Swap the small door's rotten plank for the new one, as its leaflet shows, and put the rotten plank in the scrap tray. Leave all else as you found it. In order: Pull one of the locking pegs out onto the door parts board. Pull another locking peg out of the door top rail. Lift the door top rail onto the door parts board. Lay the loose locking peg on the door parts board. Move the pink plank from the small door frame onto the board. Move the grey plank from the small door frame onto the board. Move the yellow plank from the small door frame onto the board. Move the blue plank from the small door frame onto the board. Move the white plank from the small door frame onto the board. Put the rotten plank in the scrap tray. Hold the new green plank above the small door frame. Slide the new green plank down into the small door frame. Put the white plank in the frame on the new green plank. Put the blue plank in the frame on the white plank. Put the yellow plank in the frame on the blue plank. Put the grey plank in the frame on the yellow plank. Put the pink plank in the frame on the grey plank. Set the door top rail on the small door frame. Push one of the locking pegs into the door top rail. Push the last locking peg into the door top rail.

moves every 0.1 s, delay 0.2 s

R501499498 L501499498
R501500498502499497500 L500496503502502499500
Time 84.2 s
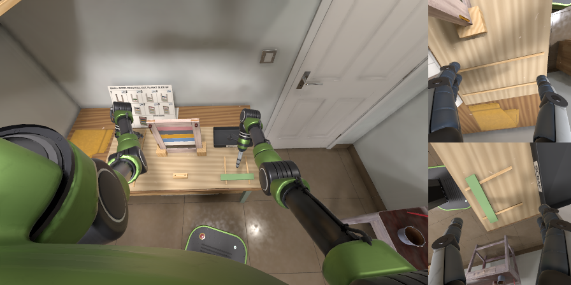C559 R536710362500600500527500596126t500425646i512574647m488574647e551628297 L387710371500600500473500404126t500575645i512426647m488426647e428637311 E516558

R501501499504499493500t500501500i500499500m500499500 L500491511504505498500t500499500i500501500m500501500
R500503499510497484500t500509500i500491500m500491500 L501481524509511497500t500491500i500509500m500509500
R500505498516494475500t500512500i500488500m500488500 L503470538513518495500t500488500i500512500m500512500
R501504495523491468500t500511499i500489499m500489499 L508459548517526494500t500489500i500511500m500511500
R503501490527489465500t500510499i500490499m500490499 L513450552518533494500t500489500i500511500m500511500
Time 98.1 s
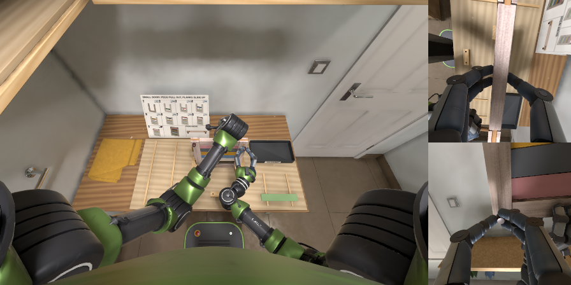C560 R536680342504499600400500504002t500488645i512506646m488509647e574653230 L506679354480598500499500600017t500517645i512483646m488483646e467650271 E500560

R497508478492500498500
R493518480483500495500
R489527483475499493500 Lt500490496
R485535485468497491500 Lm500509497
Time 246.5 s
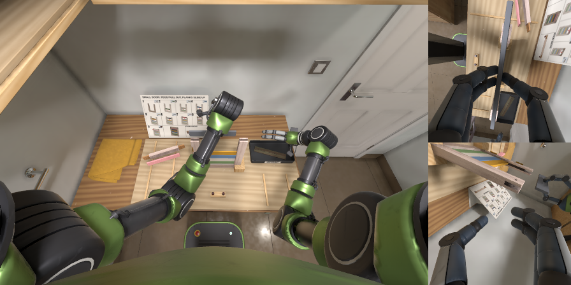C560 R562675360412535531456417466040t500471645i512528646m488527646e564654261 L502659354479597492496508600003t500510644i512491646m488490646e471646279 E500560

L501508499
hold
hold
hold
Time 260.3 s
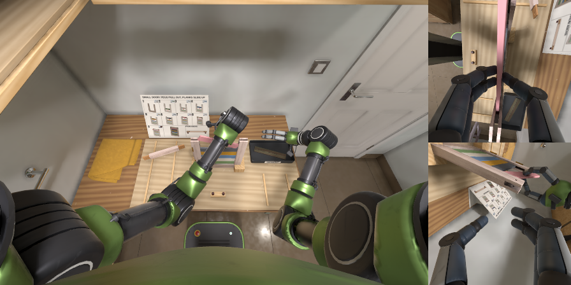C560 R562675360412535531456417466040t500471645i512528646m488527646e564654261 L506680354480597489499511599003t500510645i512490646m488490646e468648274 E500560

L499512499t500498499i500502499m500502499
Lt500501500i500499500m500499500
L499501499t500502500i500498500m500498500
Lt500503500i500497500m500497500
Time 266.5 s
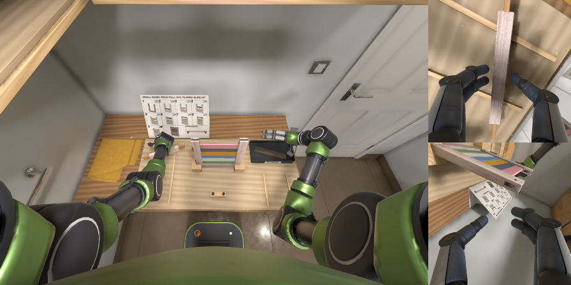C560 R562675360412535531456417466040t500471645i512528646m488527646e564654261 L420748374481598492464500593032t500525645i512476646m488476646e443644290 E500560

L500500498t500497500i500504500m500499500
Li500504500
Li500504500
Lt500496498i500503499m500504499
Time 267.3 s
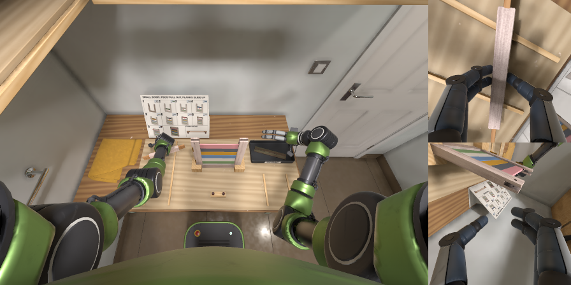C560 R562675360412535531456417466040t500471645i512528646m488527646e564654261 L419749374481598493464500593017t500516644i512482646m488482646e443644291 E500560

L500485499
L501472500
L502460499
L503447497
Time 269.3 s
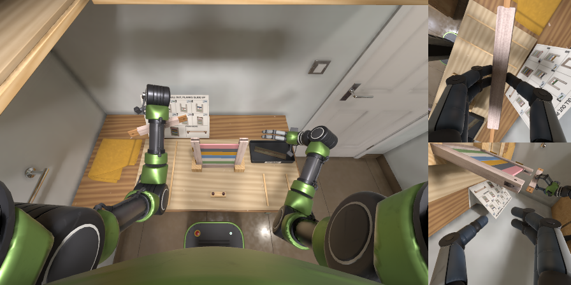C560 R562675360412535531456417466040t500471645i512528646m488527646e565654261 L441661365482598488462504593016t500516644i512483646m488482646e451649280 E500560

L589496484499514502500
L589499482499514501500
L588500481499514501500
L587501480500514501500
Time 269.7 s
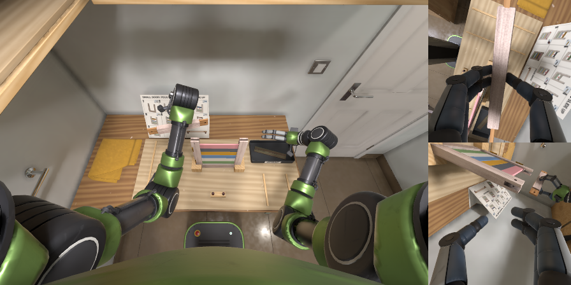C560 R562675360412535531456417466040t500471645i512528646m488527646e564654261 L470659360477597490478505597016t500516644i512483646m488482646e460648279 E500560

L583502481500514501500
L572504484500512501500
L558507488499510500500
L537512492499507500500
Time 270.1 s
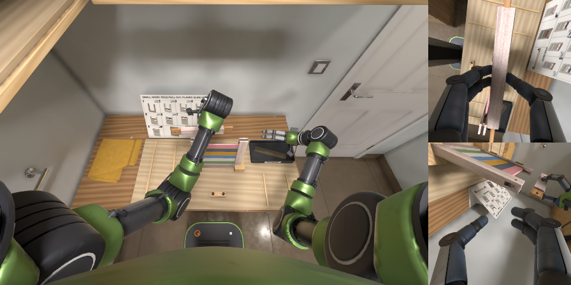C560 R562675360412535531456417466040t500471645i512528646m488527646e564654261 L493659356475596493491505599016t500516644i512483646m488482646e469646278 E500560

L519514496
L506512497
hold
L499502498501500499500
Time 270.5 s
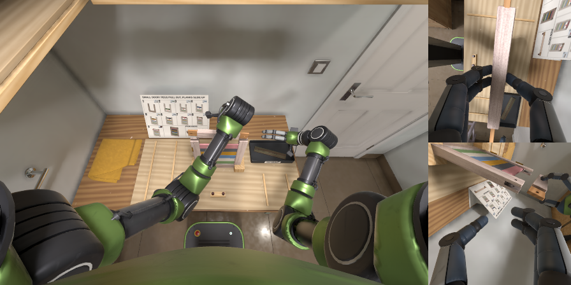C560 R562675360412535531456417466040t500471645i512528646m488527646e564654261 L505663354473596494498506600016t500516644i512483646m488482646e472646278 E500560

L499500499
hold
hold
L499499499
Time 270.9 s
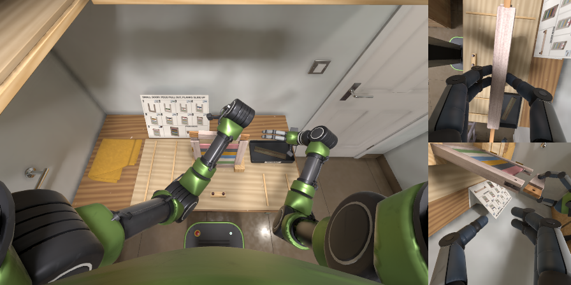C560 R562675360412535531456417466040t500471645i512528646m488527646e564654261 L506664354474596495498505600016t500516644i512483646m488482646e472646277 E500560

hold
hold
L498499498
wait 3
R497503495500499498500t500504500i500496500m500496500 L498502499500499499500t500482492m500517493
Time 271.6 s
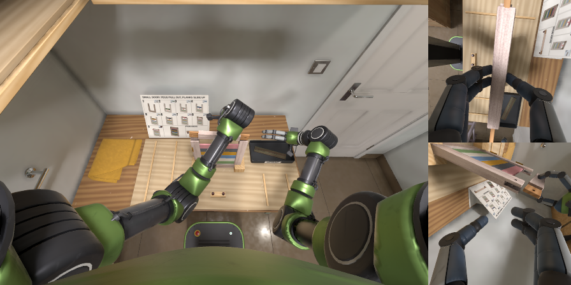C560 R562675360412535531456417466040t500471645i512528646m488527646e564654261 L505664354474596495498505600016t500516644i512483646m488482646e472646277 E500560

R495508491498498495500t500510500i500490500m500495500 L498506499
R492515483496496491500t500505500i500495500 L498510499
R489522474493493485500t500505500i500495500m500495500 L500512498500499499500
R488529463490490479500t500503500i500497500m500495500 L501511498500499498500
R490532454488488473500t500501500i500499500m500499500 L502509498500500497500
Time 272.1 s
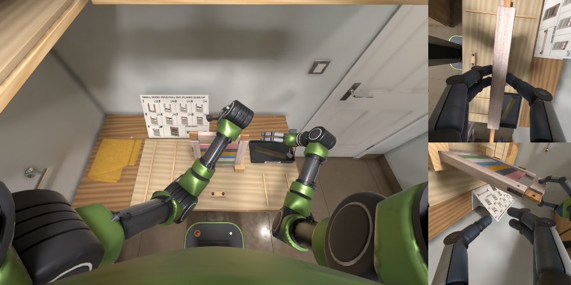C560 R560680355414545526449420468025t500479645i512521647m488521646e562655259 L505667354475597494497505600016t500516644i512483646m488482646e471647276 E500560

R495532445486487470500t500506498i500495499m500496499 L500510498500500496500
R500529441485486468500t500501500i500499500m500498500 L498513498500500495500
R502526441483486467500t500505499i500496499m500496499 L496517499
R500524444483487467500t500509497i500493498m500493498 L496521499500500497500
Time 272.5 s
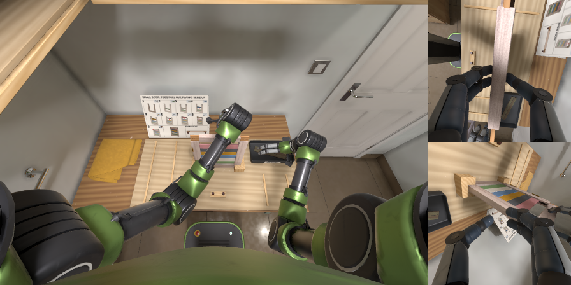C560 R559690341427568510433433470018t500483644i512517646m488518646e558656251 L506670354478597494497505600016t500516644i512483646m488482646e470647275 E500560

R490524455484489469500t500498501i500501501m500500501 L496522499
R477526466486491473500i500503501m500502501 L497520499
R458531480489493478500 L497514499
R442536489492495482500
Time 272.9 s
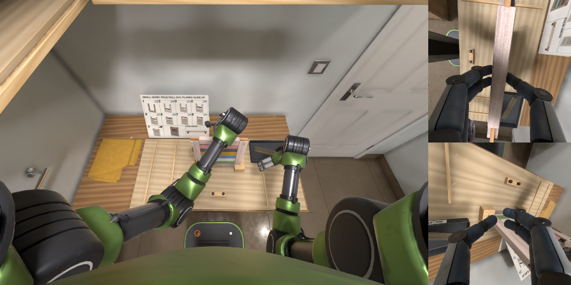C560 R558698326454588489417453470016t500483645i512516646m488516646e556656243 L505677354481598494497505600016t500516644i512483646m488482646e468649274 E500560

R431540495496496484500
R425541496499496486500
R423542493502495486500
R423541489504495487500
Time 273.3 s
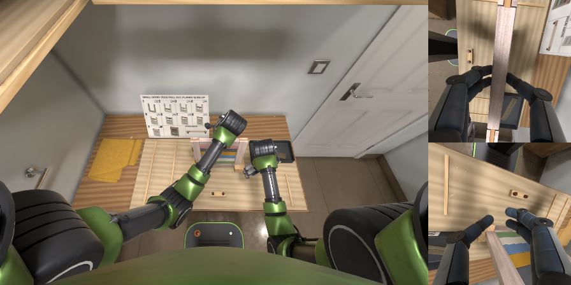C560 R537712323474595481411469468020t500481646i512518647m488518646e557656244 L505678354481598494497505600016t500516644i512483646m488483646e467649273 E500560

R424541481507494487500
R427539475510492487500
R431540468512491488500
R437541466513490489500
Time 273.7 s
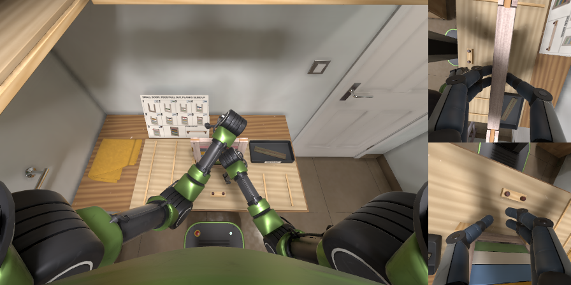C560 R518723319488598485410483461020t500481646i512518647m488518646e556656248 L505678354481598494497505600016t500516644i512483646m488483646e467649273 E500560

R449541469512492492500
R463539475510493495500
R477533484
R488526491
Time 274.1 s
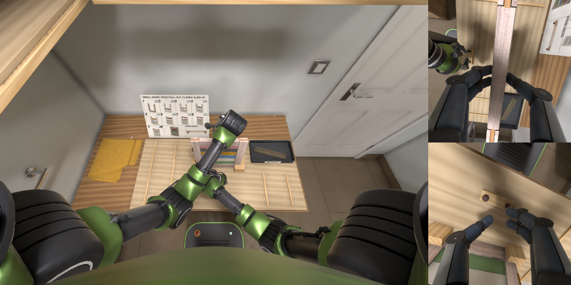C560 R501737309500600499413500451020t500481646i512518647m488518646e551656251 L506678354481598494497505600016t500516644i512483646m488483646e468649273 E500560

R495517496
hold
R499503499
hold
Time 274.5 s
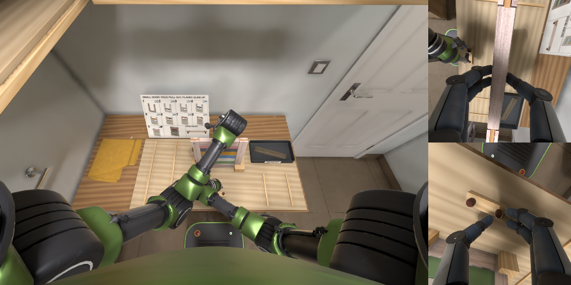C560 R499742308500600500414500449020t500481646i512518647m488518646e549655252 L505678354481598494497505600016t500516644i512483646m488483646e467649273 E500560

hold
R499503501 Lt500483493i500519492
R499506503
R499510504
R499512504500500499500
R499511503
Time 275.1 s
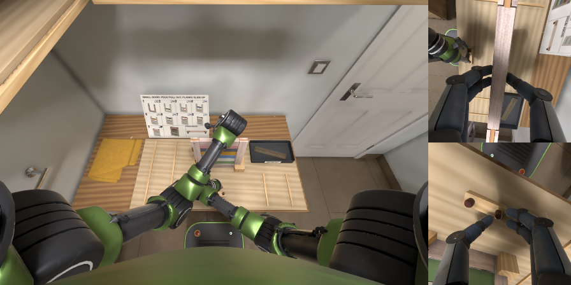C560 R499743308500600500414500450020t500481646i512518647m488518646e548655253 L505678354481598494497505600016t500516644i512483646m488483646e467649274 E500560

R499508502
R500505500
R500502500t500504500i500496500m500496500
Rt500505500i500495500m500495500
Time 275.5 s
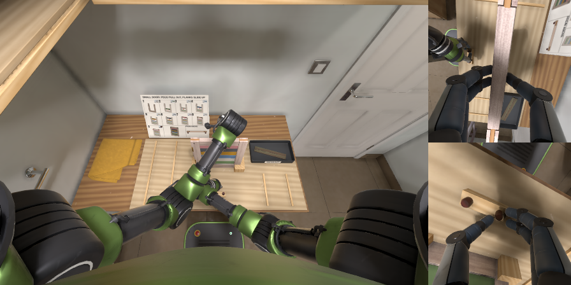C560 R499747309500600500414500450020t500481646i512518647m488518646e546655254 L505678354481598494497505600016t500516644i512483646m488483646e468649273 E500560

Rt500505500i500495500
Rt500505500i500495500m500495500
Rt500505500i500495500m500495500
Rt500500499i500500499m500495500
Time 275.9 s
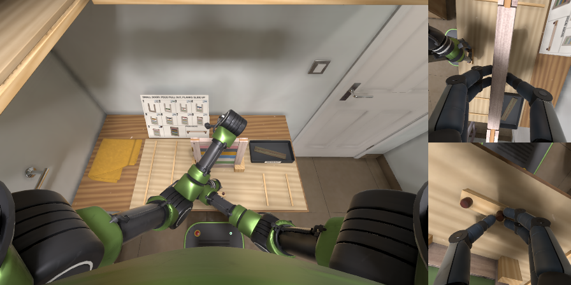C560 R499747309500600500414500449011t500486646i512514647m488513646e546655254 L505678354481598494497505600016t500516644i512483646m488483646e467649273 E500560

Rt500500499i500500499m500495500
R499501499m500495500
R499499499t500505499i500496499m500498499
R499494500t500512496i500491497m500494497
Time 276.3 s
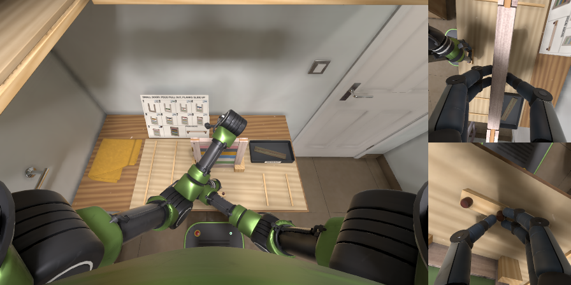C560 R499747309500600500414500449008t500486645i512514647m488508647e546655254 L505678354481598494497505600016t500516644i512483646m488483646e467649273 E500560

R500486500t500518492i500486495m500490494
R500475500t500515492i500486494
R501466500501500500500t500510495i500486494m500497498
R501463504504497498500i500484493m500502501
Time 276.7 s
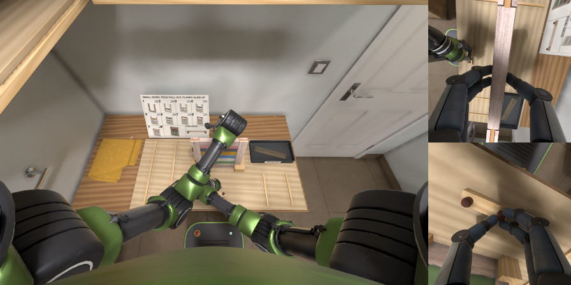C560 R499744310500600500414500449000t500491644i512514647m488501643e547655253 L505678354481598494497505600016t500516644i512483646m488483646e467649273 E500560

R501464509509494496500m500503502
R501467516516488493500t500510495i500482492m500501501
R499469522523483491500t500512494i500481491m500500501
R496468524527479489500t500514494i500479491m500499500
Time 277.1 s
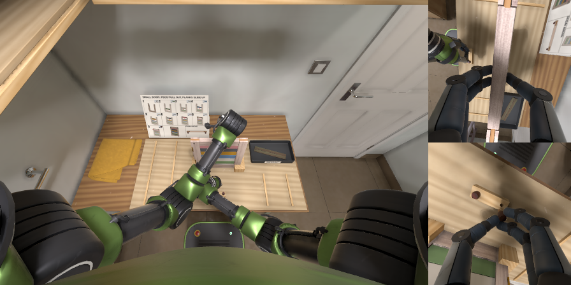C560 R499733312503600508416507445000t500491644i512515647m488501643e551656251 L505678354481598494497505600016t500516644i512483646m488483646e467649273 E500560

R492466524530477489500
R486462522531477488500
R481459519531476488500t500513493i500479490
R478456518531476487500
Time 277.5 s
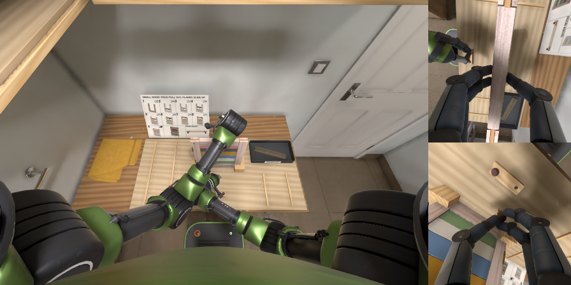C560 R498723320508592537433533434000t500492644i512515647m488500643e554656248 L505678354481598494497505600016t500516644i512483646m488483646e467649273 E500560

R477454518531477486500
R478453517531478485500
R479453516531480483500
R480454515531481481500
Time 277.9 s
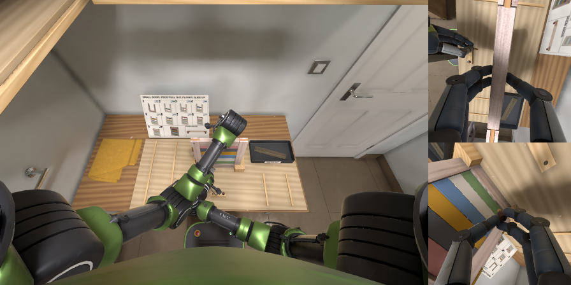C560 R491709327507574567455562436000t500492643i512515647m488500643e556656247 L505678354481598494497505600016t500516644i512483646m488483646e467649274 E500560

R481455513531484479500i500478490m500500501
R481457511531486477500
R480459509531487476500
R479462507530488475500
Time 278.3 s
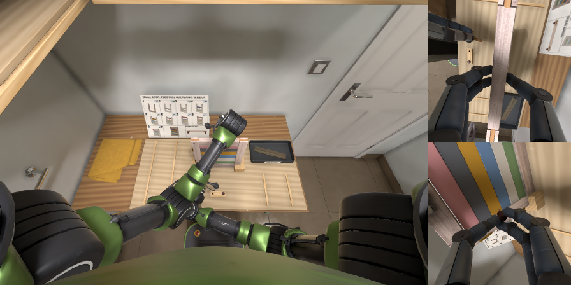C560 R486696332506551586478584451000t500492643i512514647m488500643e556656247 L505678354481598494497505600016t500516644i512483646m488483646e467649274 E500560

R477465506528489476500
R478472507524491480500
R481479509518493484500i500477489m500501501
R487487512511496490500t500510496i500479490m500503502
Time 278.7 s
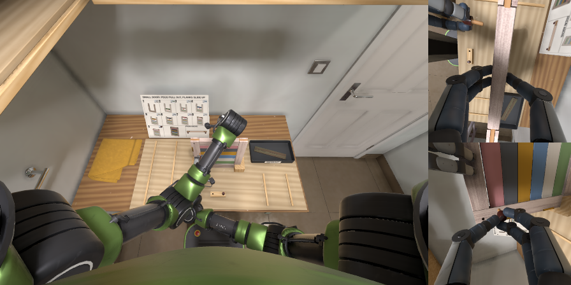C560 R480684335503521598505598479000t500492643i512514647m488500644e553656248 L505678354481598494497505600016t500516644i512483646m488483646e467649274 E500560

R492492514t500507497i500481491m500506502
R497496511
hold
Rm500506503
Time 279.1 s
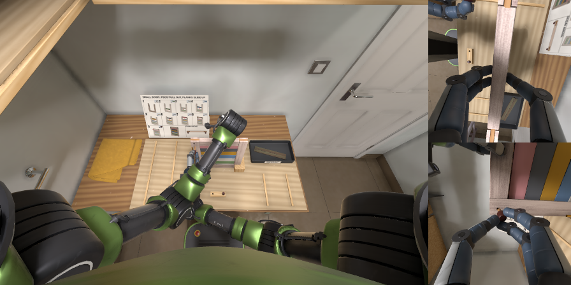C560 R476679339501508600517598492000t500491644i512514647m488501644e550656250 L505678354481598494497505600016t500516644i512483646m488483646e468649273 E500560

hold
Lt500483494i500520491m500518492
hold
hold
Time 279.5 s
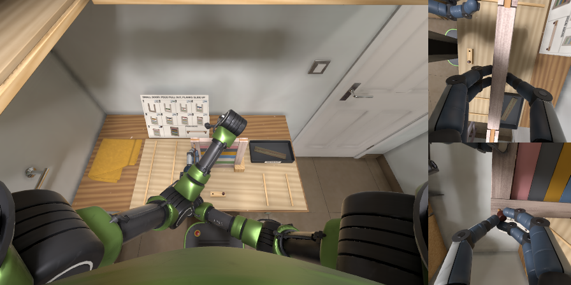C560 R476679340500508600517598492000t500491644i512514647m488501644e550656250 L505678354481598494497505600016t500516644i512483646m488483646e467649273 E500560

R498499500498499500500
R497499502495498500500
R497498503493498500500
R498498505493498500500
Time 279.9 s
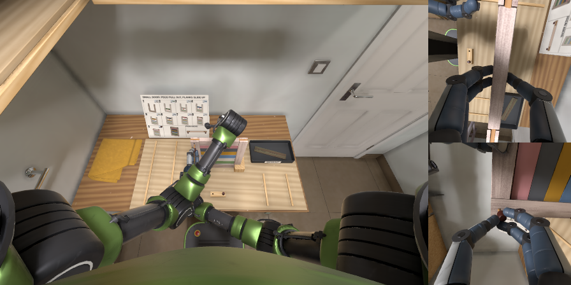C560 R476679340500510600517598490000t500491644i512514647m488501644e550656250 L505678354481598494497505600016t500517645i512484645m488483645e468649273 E500560

R498498509
R499499513
R499499516
R500499515
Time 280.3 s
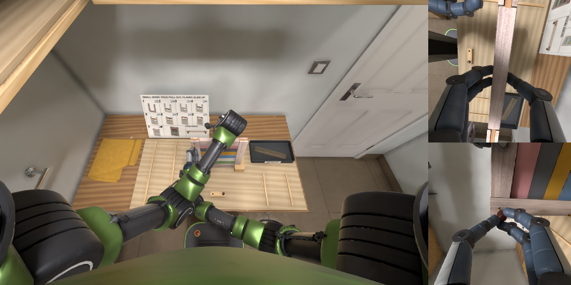C560 R475679342498516599517597485000t500491644i512514647m488501644e551656249 L505678354481598495497505600016t500517645i512484645m488483645e467649273 E500560

R500499511t500508496i500480490 L498502498i500518492m500516493
Rt500510496i500479490
Rt500512495i500477489m500504503
Rt500513494m500504502
